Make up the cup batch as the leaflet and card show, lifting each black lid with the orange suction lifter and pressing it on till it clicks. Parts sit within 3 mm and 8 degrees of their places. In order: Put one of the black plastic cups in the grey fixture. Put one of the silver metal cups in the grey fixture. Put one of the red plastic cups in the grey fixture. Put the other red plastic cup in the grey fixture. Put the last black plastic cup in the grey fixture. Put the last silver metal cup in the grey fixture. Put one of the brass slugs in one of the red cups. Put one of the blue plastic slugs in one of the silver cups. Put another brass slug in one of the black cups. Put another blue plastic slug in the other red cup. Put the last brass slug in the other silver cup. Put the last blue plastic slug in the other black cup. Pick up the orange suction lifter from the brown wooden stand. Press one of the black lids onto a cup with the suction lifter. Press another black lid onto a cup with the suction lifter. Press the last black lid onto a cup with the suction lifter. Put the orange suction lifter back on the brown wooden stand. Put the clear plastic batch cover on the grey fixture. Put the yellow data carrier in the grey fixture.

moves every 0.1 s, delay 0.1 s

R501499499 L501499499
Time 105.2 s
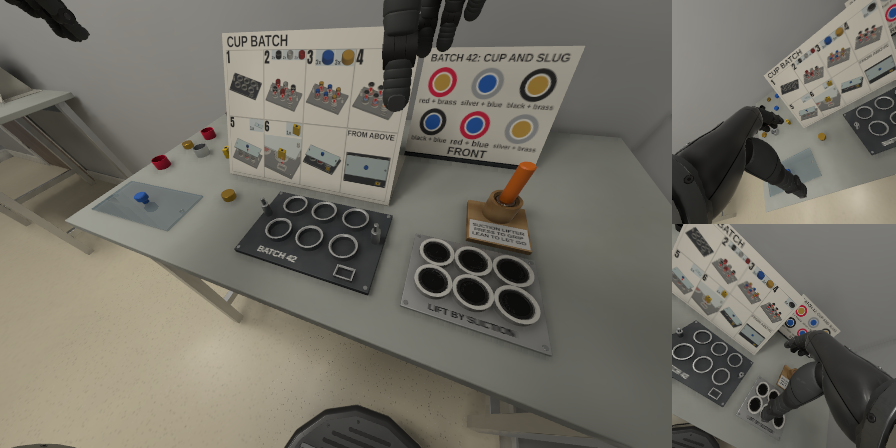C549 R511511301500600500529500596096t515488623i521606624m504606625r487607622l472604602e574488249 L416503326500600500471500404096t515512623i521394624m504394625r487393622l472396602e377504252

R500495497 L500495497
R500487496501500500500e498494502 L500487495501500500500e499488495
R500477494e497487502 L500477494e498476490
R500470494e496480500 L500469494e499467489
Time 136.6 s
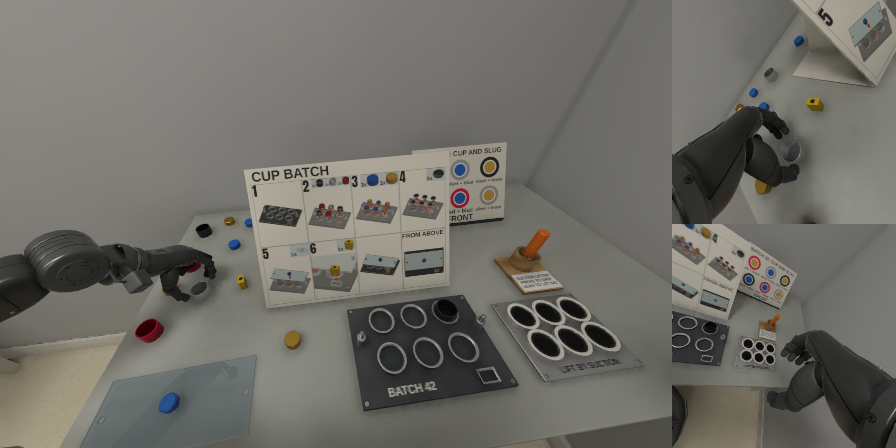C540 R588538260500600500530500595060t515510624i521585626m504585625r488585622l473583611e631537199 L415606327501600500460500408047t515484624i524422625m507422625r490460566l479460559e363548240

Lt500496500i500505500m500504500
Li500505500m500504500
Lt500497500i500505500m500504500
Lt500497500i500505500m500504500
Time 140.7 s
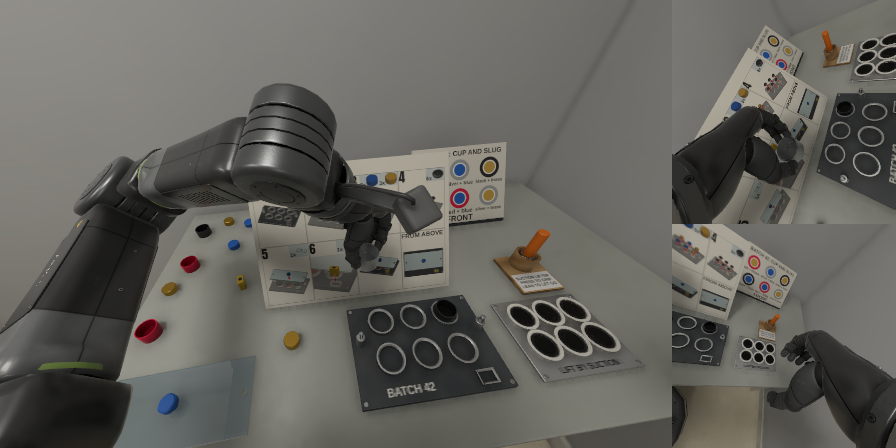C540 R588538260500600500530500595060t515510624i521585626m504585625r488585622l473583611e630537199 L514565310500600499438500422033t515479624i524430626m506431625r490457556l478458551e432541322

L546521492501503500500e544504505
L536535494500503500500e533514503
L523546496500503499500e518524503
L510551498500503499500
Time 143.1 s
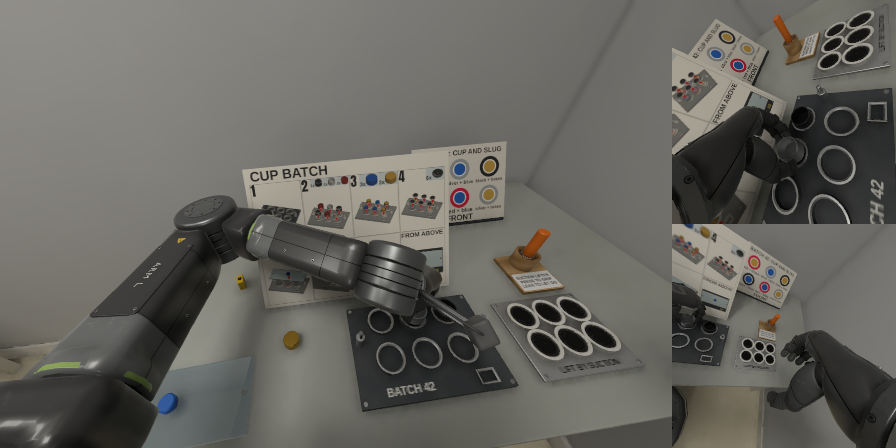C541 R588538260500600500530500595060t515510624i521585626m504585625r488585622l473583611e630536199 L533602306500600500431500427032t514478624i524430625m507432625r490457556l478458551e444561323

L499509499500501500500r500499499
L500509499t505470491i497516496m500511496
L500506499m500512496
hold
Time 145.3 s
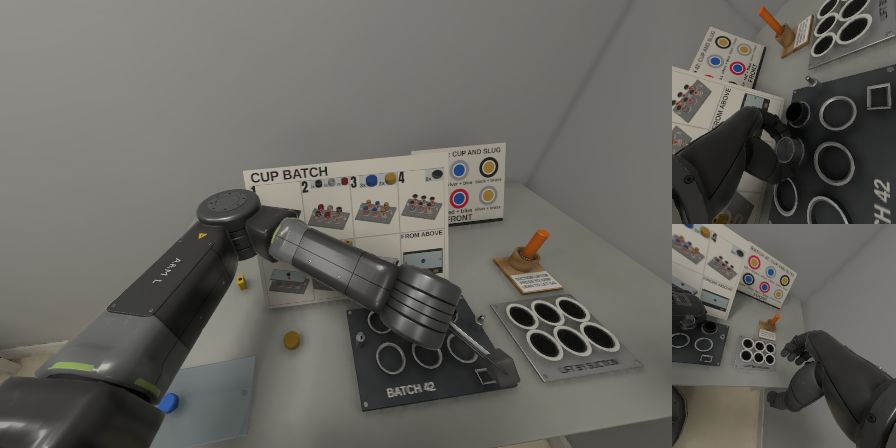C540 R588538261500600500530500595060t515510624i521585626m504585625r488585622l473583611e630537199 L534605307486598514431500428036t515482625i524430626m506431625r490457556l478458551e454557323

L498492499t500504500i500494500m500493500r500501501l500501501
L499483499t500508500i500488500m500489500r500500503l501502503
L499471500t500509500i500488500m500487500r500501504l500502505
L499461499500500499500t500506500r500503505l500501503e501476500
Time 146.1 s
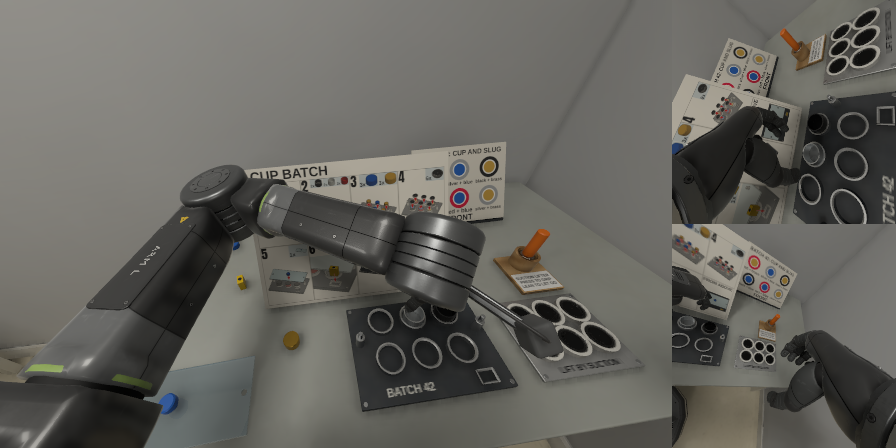C540 R588538260500600500530500595060t515510624i521585626m504585625r488585622l473583611e630536199 L533581306487598513431500427060t515491625i524415626m507416625r490460564l479461557e453542322

L467457506499498498500i500501500r500500502l500500502e463468496
L456469508499498498500e454483496
L447482510
L444492511498499499500l500500501
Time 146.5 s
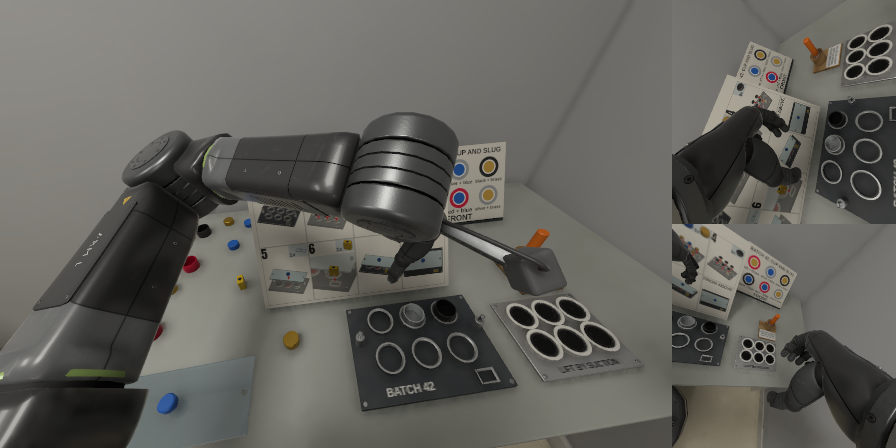C540 R588538261500600500530500595060t515510624i521585626m504585625r488585622l473583611e630536199 L519565310489599511433501425060t515491625i524416626m507416625r490459566l479461559e435534321

L443498511498499499500
L443499511499498499500
L443499511499498499500
L443499510
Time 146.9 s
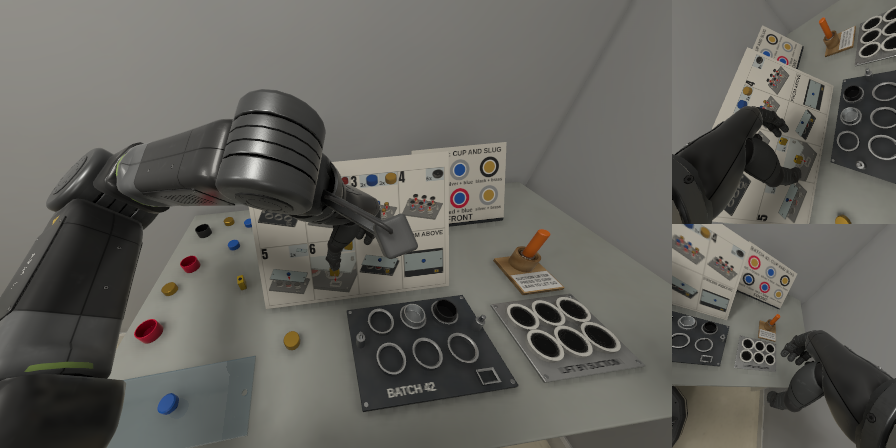C540 R588538260500600500530500595060t515510624i521585626m504585625r488585622l473583611e630537198 L497564314491599509435501424060t515491625i524416626m507416625r490459566l478461559e410540315

L442499509499499499500e438514463
L442499508499498499500e439512456
L442499505498498499500e445515452
L442499501
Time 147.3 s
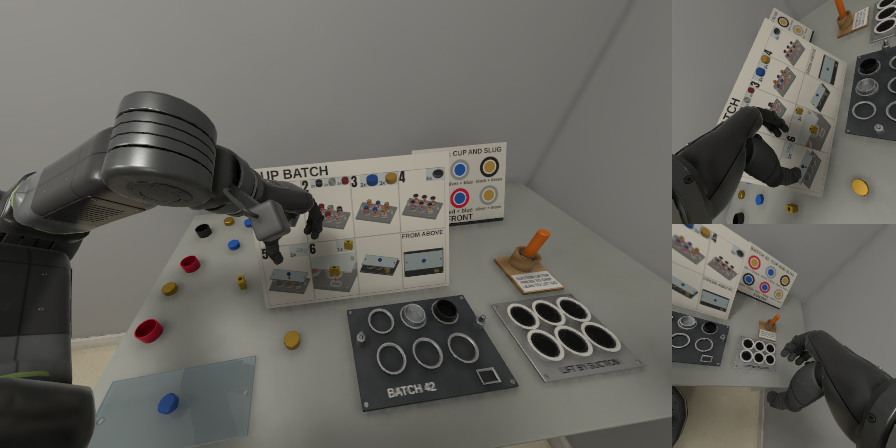C540 R588538260500600500530500595060t515510624i521585626m504585625r488585622l473583611e631536198 L474564318493599508436501423060t515491625i524416626m507416625r490459566l478461560e386546298

L443500497499499499500
L443500494499498499500
L443499491499498499500
L443499489499498499500
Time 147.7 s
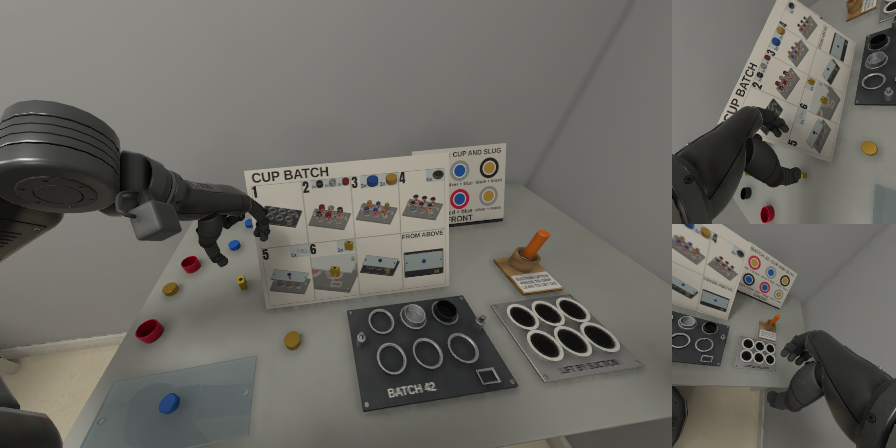C540 R588538261500600500530500595060t515510624i521585626m504585625r488585622l473583611e631537199 L451565317494600506438501422060t515491625i524416626m507416625r490459566l478461560e368550272

L444500487498498499500e481507427
L444500487e489509432
L445499487499499499500e495512438
L445500487499498499500
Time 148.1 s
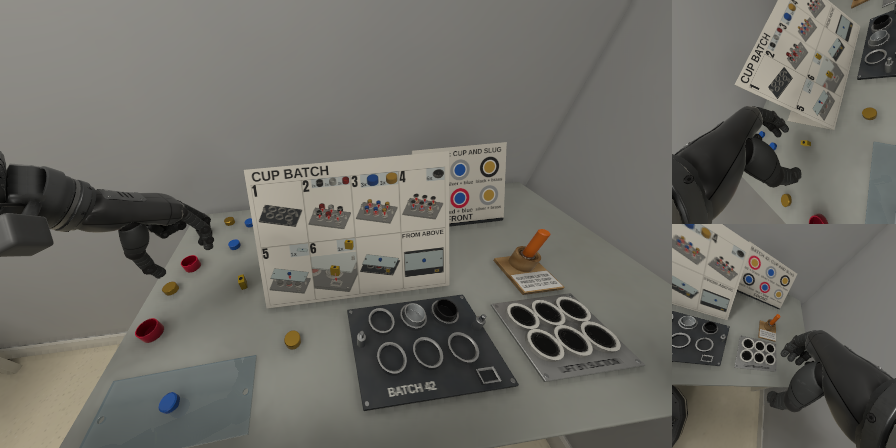C540 R588538260500600500530500595060t515510624i521585626m504585625r488585622l473583611e631536199 L428564312496600504440501420060t515491625i524416626m507416625r490459566l478461560e363553243

L445506487498498499500
L448513488498499499500
L456526491499499499500
L466538494499498499500e510513466
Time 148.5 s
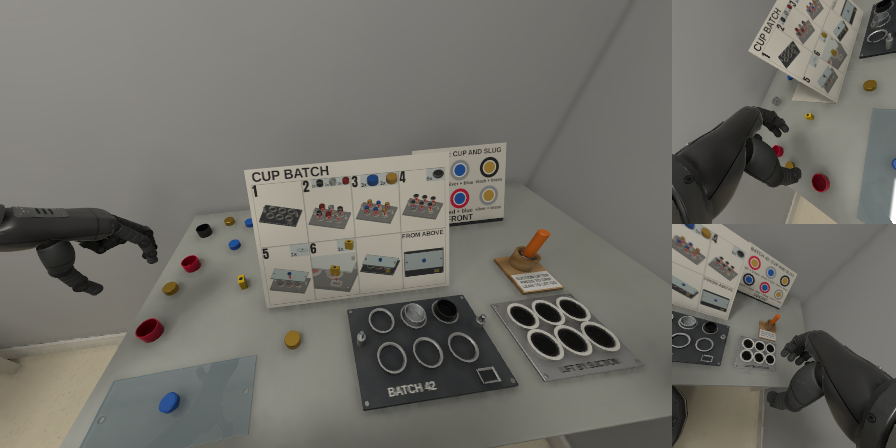C540 R588538260500600500530500595060t515510624i521585626m504585625r488585622l473583611e631537199 L406568307498600503441501419060t515491625i524416626m507416625r490459566l478461560e365557224

Re499499497 L479548496e509514472
L490551499499499500500e508512478
L497547500499499500500e506507484
L500540501499499499500e505507490
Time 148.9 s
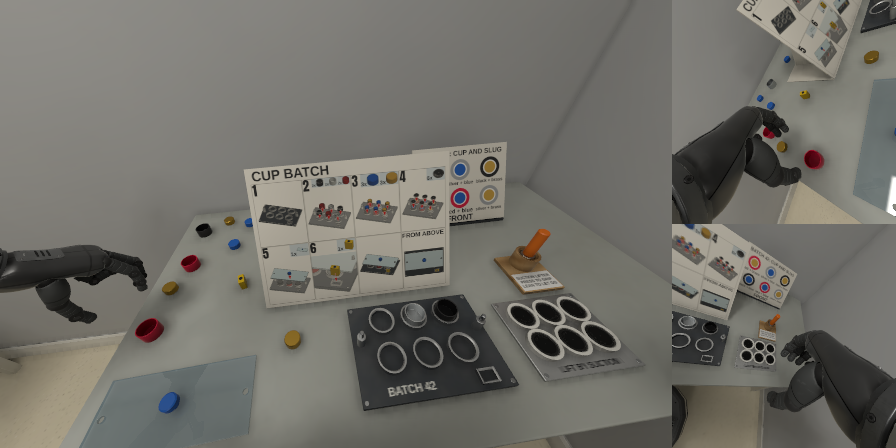C540 R588538261500600500530500595060t515510624i521585626m504585625r488585622l473583611e631536198 L399587305499600501443501418060t515491625i524416626m507416625r490459566l478461560e368562214

L501529501
L501521501500499500500
L501511501
L500505500
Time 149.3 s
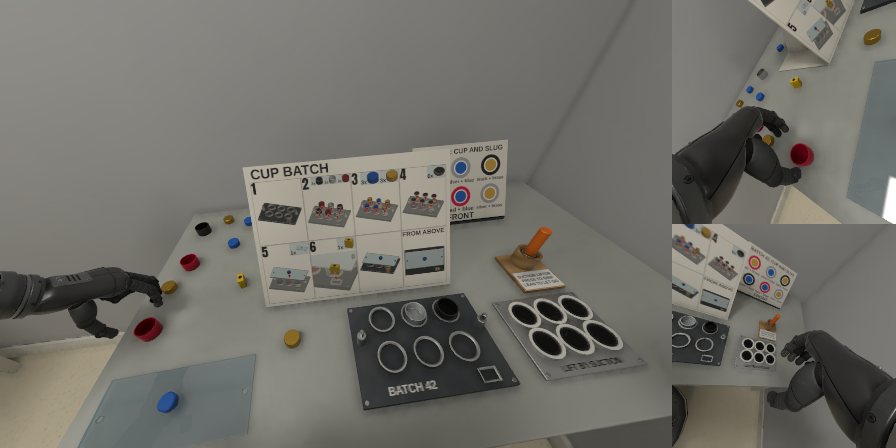C541 R588537260500600500530500595060t515510624i521585626m504585625r488585622l473583611e631536198 L398598305500600501444501417060t515491625i524416626m507416625r490459566l478461560e369562211

hold
hold
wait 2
L501500501
L502500502
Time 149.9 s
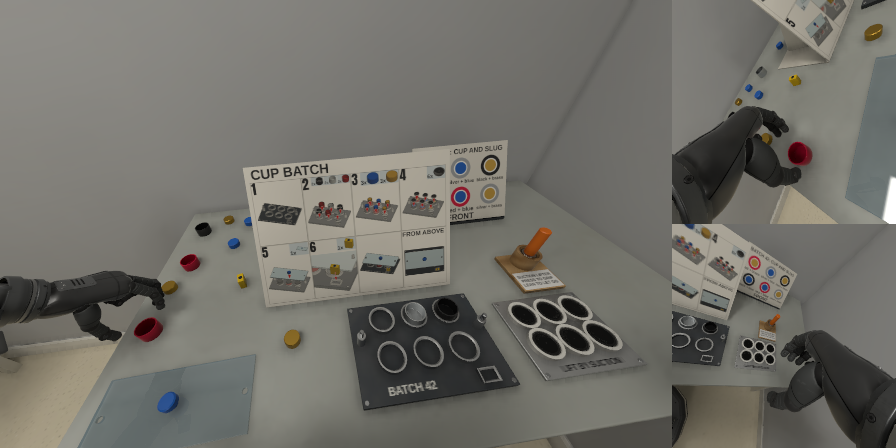C541 R588537260500600500530500595060t515510624i521585626m504585625r488585622l473583611e631536198 L398599305500600501444501417060t515491625i524416626m507416625r490459566l478461560e369562211

hold
hold
hold
L501506499499500500500t500496500i500504500m500505500
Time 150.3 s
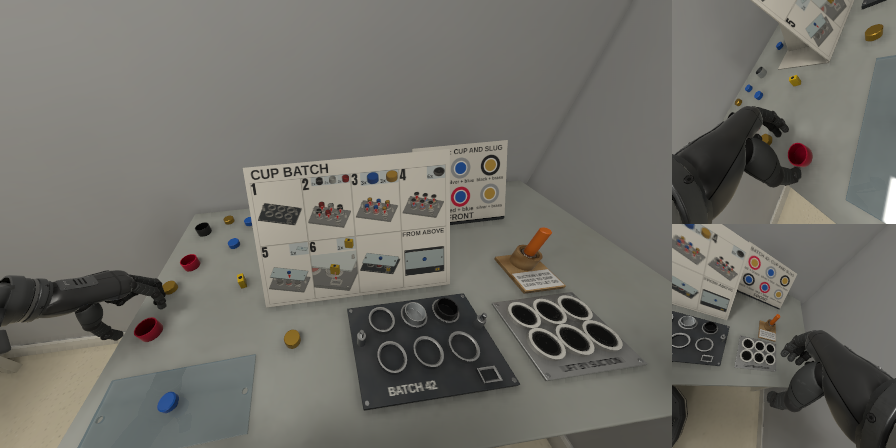C541 R588537260500600500530500595060t515510624i521585626m504585625r488585622l473583611e631536198 L399599305500600501444501417060t515491625i524416626m507416625r490459566l478461560e369562212

L500512498
L500516498t500496500i500505500m500505500
L500515500t500496500i500505500m500505500
L501512500t500496500i500505500m500505500
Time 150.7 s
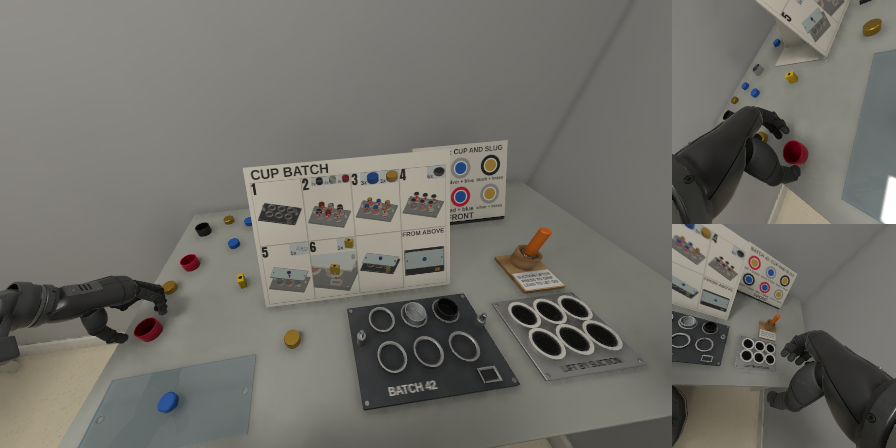C541 R588537260500600500530500595060t515510624i521585626m504585625r488585622l473583611e631536198 L399604304500600500444500417051t515487625i524421626m507421625r490459566l478461560e369562211

L500508501t500496500i500506500m500505500
Lt499496500i500506500m500505500
Lt499495500i500506500m500505500
Lt500495500i500506500m500505500
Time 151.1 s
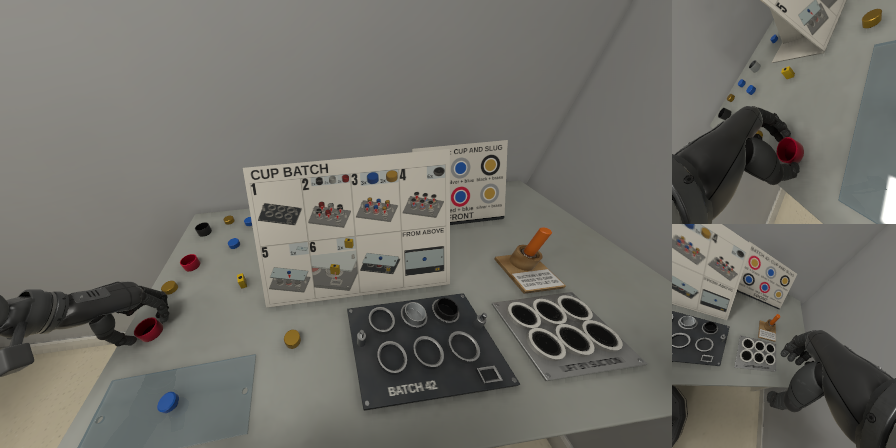C541 R588537260500600500530500595060t515510624i521585626m504585625r488585622l473583611e631536198 L399607304500600500444500417039t515482625i524428626m507428625r490459566l478461560e370562210

Lt500499500i500507500m500505500
Lt500497499i499502499m500501499
Lt501492499i499503499m500502499r500500499l501500499
Lt501486498i499504499m500503499r500500497l501500497
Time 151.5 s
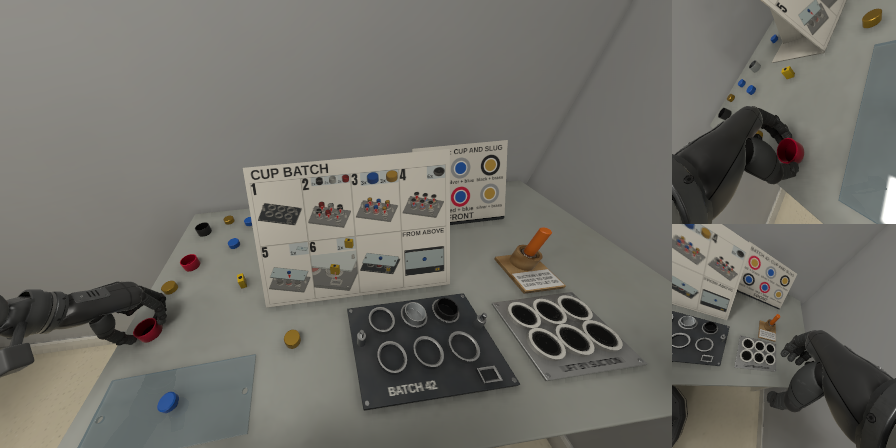C541 R588537260500600500530500595060t515510624i521585626m504585625r488585622l473583611e631536198 L399607304500600500444500417036t515482625i524431626m507431625r490459566l478461559e370562210

Lt501486498i499506499m500505499
Li499507498r500500497l501500497
Lt501487497i499509498m499507498r500500497l500500498
Ll500500498
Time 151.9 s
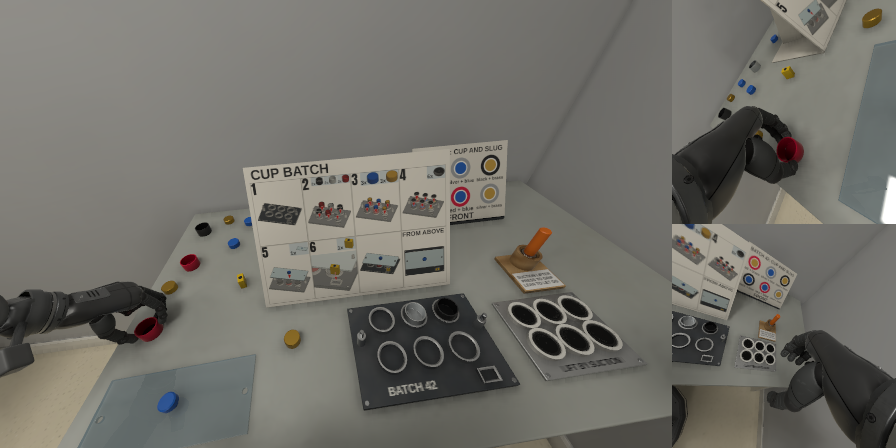C541 R588537260500600500530500595060t515510624i521585626m504585625r488585622l473583611e631536198 L399607304500600500444500417034t515480625i524431626m507431625r490459563l479461556e370562210

Lr500500497l500500498
hold
L501496501m500505498r500500497l500499498
L501488501e499500500
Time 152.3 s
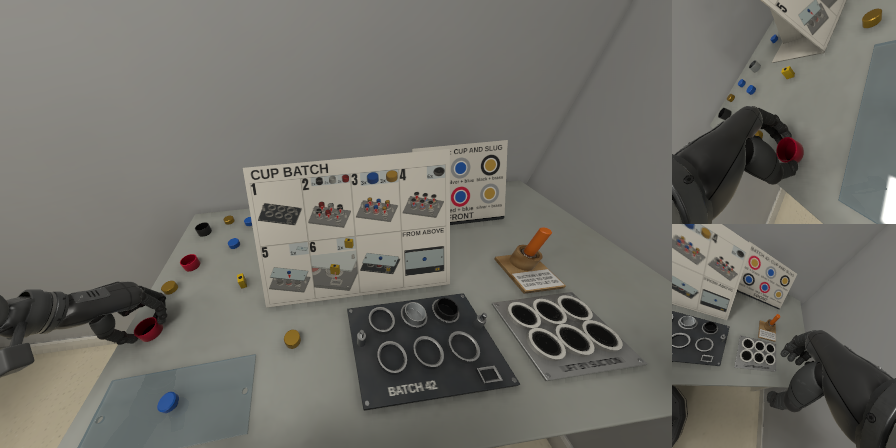C541 R588537260500600500530500595060t515510624i521585626m504585625r488585622l473583611e631536198 L399606304500600500444500417033t515480624i524431626m506432625r490460560l479461554e370562210

L501477500e499501503
L500466500500501500500r499499498l500499499
L500456501
L501448502500501500500e494492513
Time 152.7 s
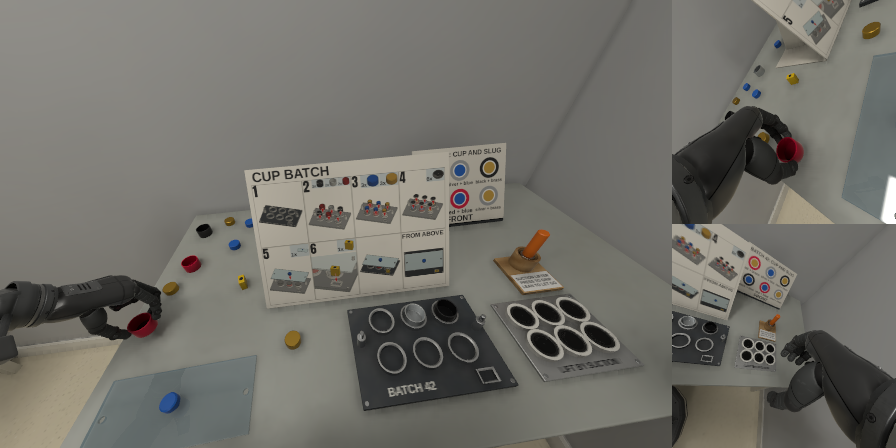C540 R588538261500600500530500595060t515510624i521585626m504585625r488585622l473583611e631536198 L399597305500600500444500417033t515480624i524431626m506432625r490459557l478459552e369562213

L504444503499502500500r500498499l500499499e491493520
L509443504e490490527
L519449507e490487533
L533459511500502500500
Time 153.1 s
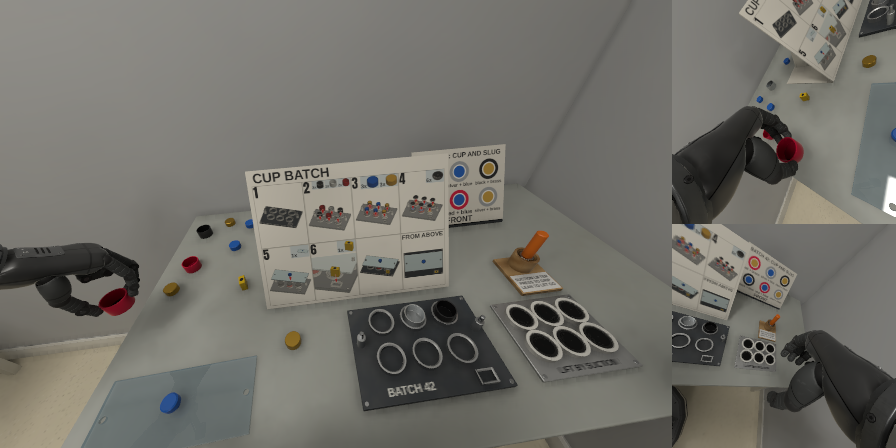C540 R588538261500600500530500595060t515510624i521585626m504585625r488585622l473583611e631537199 L401575306500600500442500418033t515480624i524431626m506432625r490457556l478458551e365559223

L545470515
L551483517
L555494518499501500500
L556498518500502500500
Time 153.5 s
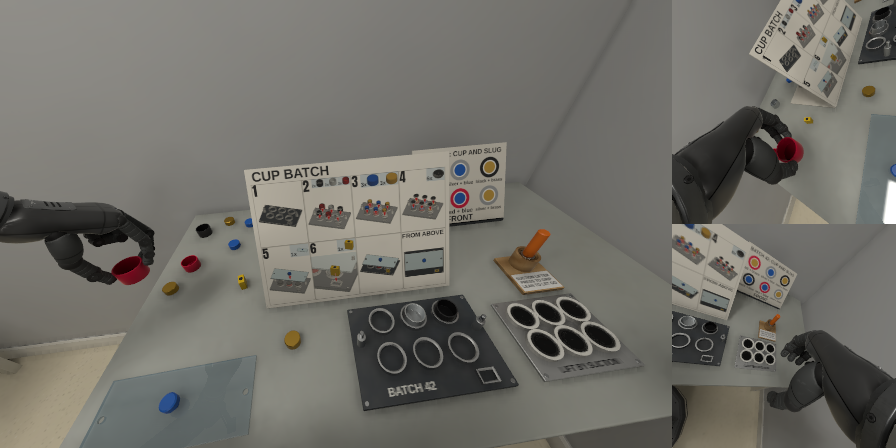C540 R588538260500600500530500595060t515510624i521585626m504585625r488585622l473583611e631536198 L419564311500600500441500419033t515480624i524431626m506432625r490457556l478458551e363552241

L556499519
L555500519500501499500
L556500518500502499500
L556500517
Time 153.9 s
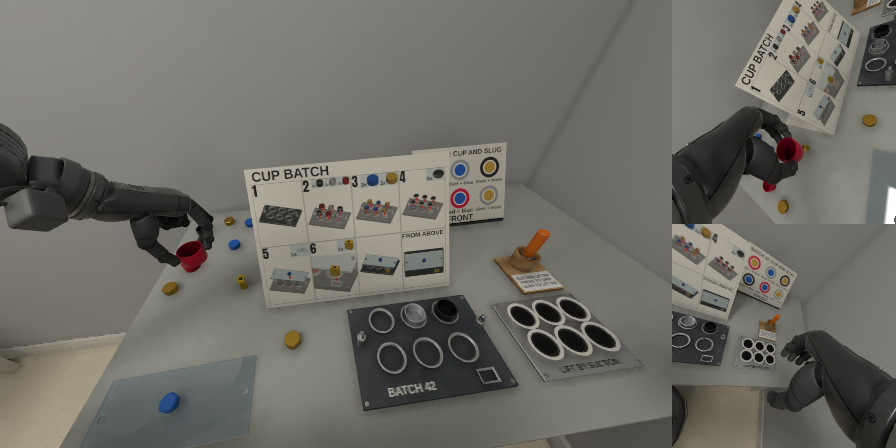C540 R588538260500600500530500595060t515510624i521585626m504585625r488585622l473583611e631536198 L441564318500600499439499421033t515480624i524431626m506432625r490457556l478458551e367550268

L556499515500501500500e529497567
L557499511500501500500
L558499504
L557500496501502500500
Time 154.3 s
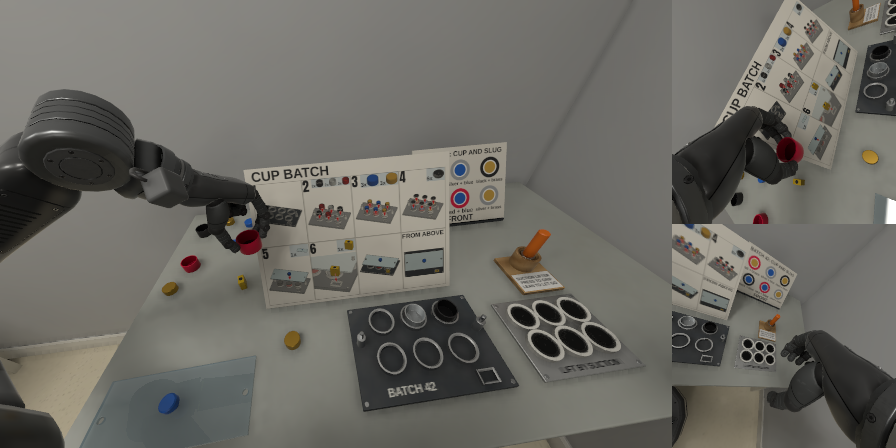C540 R588538260500600500530500595060t515510624i521585626m504585625r488585622l473583611e631536198 L464564323500600499437499422033t515480624i524431626m506432625r490457556l478458551e381549293

L557499488
L554499481
L552500476500501499500t500487498e549484534
L551499473500502499500e552483530
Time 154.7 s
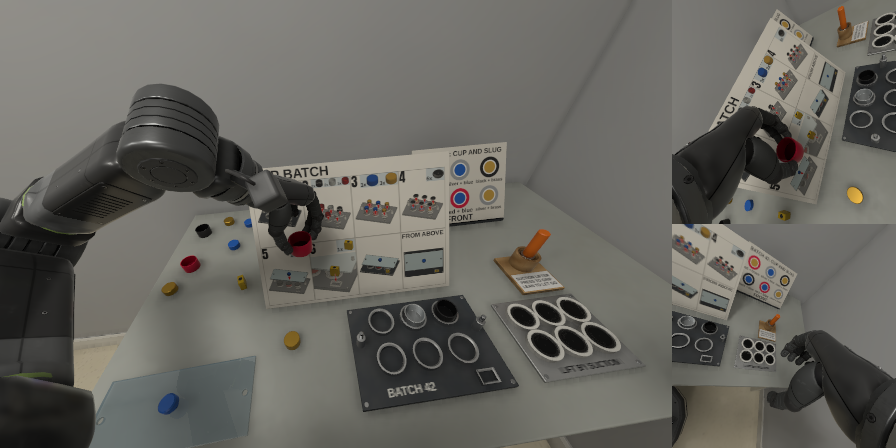C540 R588538260500600500530500595060t515510624i521585626m504585625r488585622l473583611e630536198 L487564317499600500436500423033t515480624i524431626m506432625r490457556l478458551e401544310

L550499472
L550499471500502500500
L550499471
L549499471
